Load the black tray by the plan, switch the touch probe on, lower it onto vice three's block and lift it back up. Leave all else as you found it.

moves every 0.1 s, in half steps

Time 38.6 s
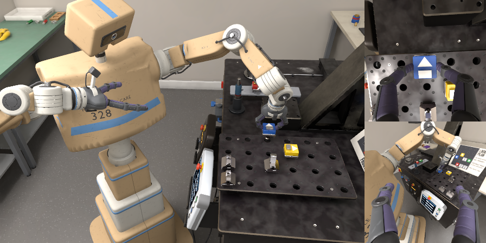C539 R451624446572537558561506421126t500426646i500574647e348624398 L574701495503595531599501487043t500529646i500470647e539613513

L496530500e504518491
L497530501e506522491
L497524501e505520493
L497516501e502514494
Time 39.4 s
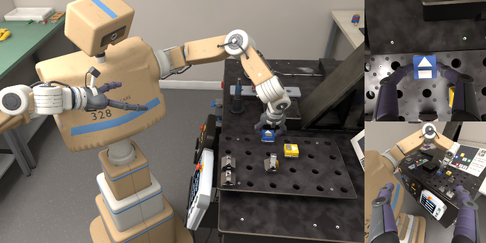C539 R451624446572537558561506421126t500426646i500574647e348624398 L574709495503595531599501487042t500529646i500470647e541618512

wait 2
L497498503t500493499i500511498
Lt500501500i500501500
Lt500502500i500498500
Lt500504500i500496500
Lt500510500i500490500
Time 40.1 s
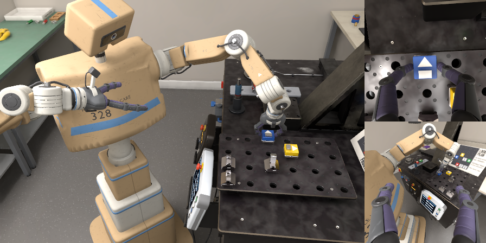C539 R451624446572537558561506421126t500426646i500574647e348624398 L574709495503595531599501487049t500533646i500467647e541618512

Lt500511500i500489500
Lt500508500i500493500
Lt500503500
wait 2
L497488501
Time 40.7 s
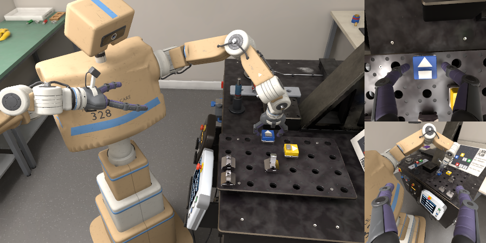C539 R451624446572537558561506421126t500426646i500574647e348624398 L574709495503595531599501487066t500542646i500459647e541618512

L497470501
L497458512
L497454529501502498500
L501464558e497464540
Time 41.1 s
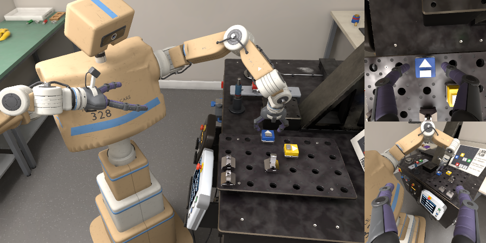C539 R451624446572536559561506421126t500426646i500574647e348624398 L574704496504595531599501487067t500542646i500459647e540614515

L506474588503502499500
L507484606
L509488613503502499500e504482581
L508492611e498482575
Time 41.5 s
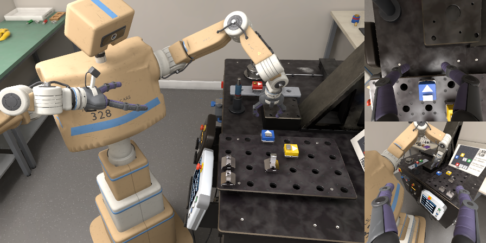C539 R451624446572536559561506421126t500426646i500574647e348624398 L576699514505595532599500485067t500542646i500459647e541608532

L506492610503500499500e492482568
L504492609505500498500e489484565
L503492611e489492567
L503492611e486496568
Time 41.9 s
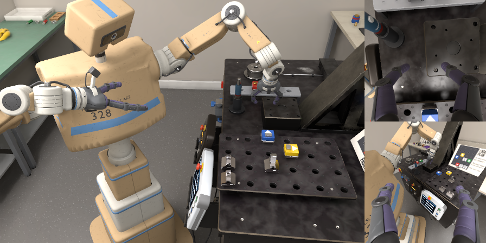C539 R451624446572536559561506421126t500426646i500574647e348624398 L579698537506594533599499485067t500542646i500459647e539605548

L503494611503500499500e482490555
L503492611e479488548
L504490615505500498500
L500494610
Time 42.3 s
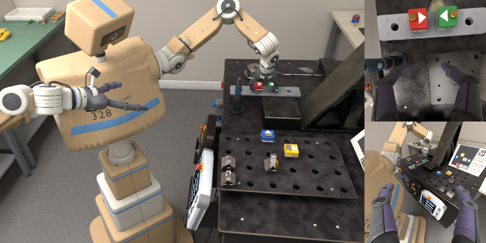C539 R451624446572537559561506421126t500426646i500574647e348624398 L581698563506594534599499485067t500542646i500459647e535603561

L498494609507500498500
L496494602507500498500
L494490586509498499500
L496488569509496499500
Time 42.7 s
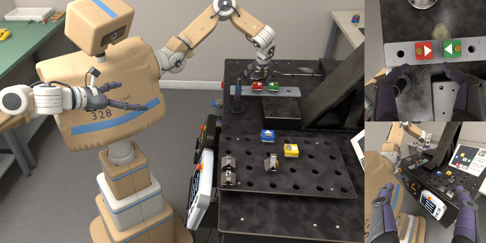C539 R451624446572537559561506421126t500426646i500574647e348624398 L581697584506592538599500485067t500542646i500459647e531603569

L501488552509496499500
L505490532
L500492515
hold
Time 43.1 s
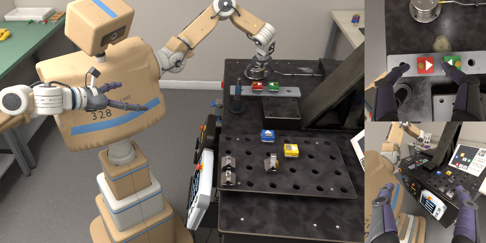C539 R451624446572537558561506421126t500426646i500574647e348624398 L582696591506591541599500487067t500542646i500459647e531603569

hold
hold
L498516499502498501500
L498534499
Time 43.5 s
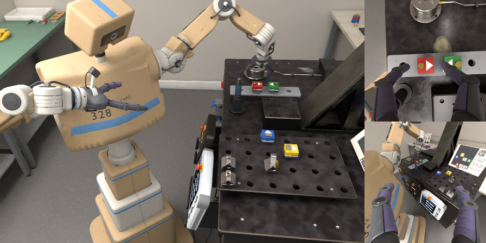C539 R451624446572537558561506421126t500426646i500574647e348624398 L582697591505591542599500487067t500542646i500459647e532604569

L498546499
L496546500
L496536500
L496526500
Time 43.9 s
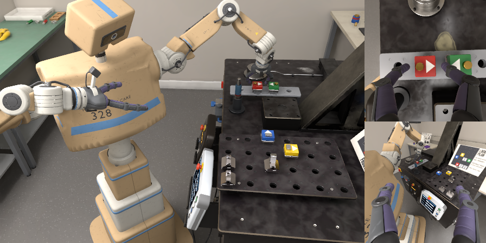C539 R451624446572537558561506421126t500426646i500574647e348624398 L582705591505590542599501488067t500542646i500459647e535609570

L496516499
L497508501
hold
hold
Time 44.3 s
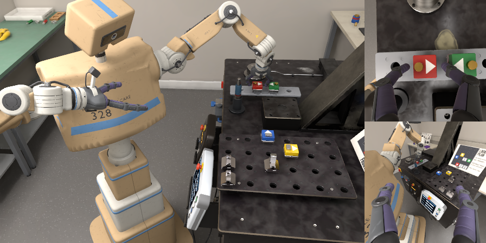C539 R451624446572537558561506421126t500426646i500574647e348624398 L582709591505590542599500488067t500542646i500459647e536611570

hold
Lt500488500i500512500
hold
Lt500488500i500512500
Lt500496499i500506499
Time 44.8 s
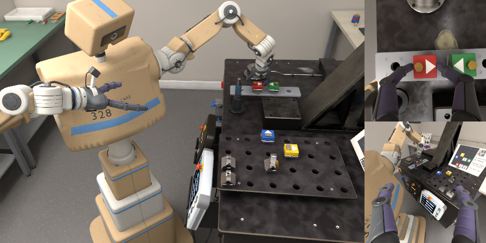C539 R451624446572537558561506421126t500426646i500574647e348624398 L582709591505590542599500488044t500530646i500470647e536611570

Lt500490498i500516496
Lt500483495i500527491
L496488500t500481494i500528490
L496470500t500481494
L497452501t500483495i500526492
L497442501i500524493
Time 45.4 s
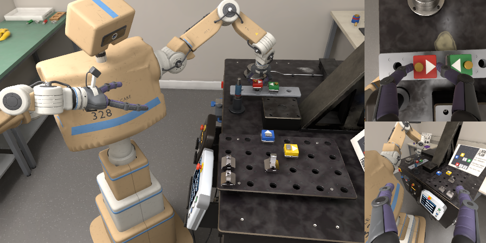C539 R451624446572537558561506421126t500426646i500574647e348624398 L582706591505590542599500488042t500529646i500471646e534608570

L497440497500504500500t500485496i500523493
L496444494500512500500i500522493
L494452487500522500500t500486496
L492458476500532500500i500521494
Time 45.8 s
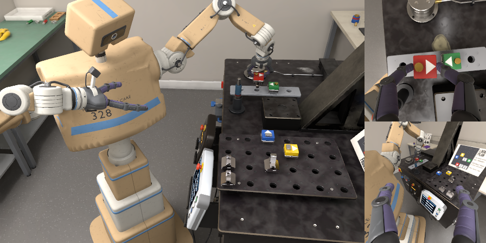C539 R451624446572537559561506421126t500426646i500574647e348624398 L582695590509590542598500479042t500529646i500470647e530601569

L494460461500538500500
L495462447500540500500
L494468439500538500500e479480498
L494470433500538500500e484488509
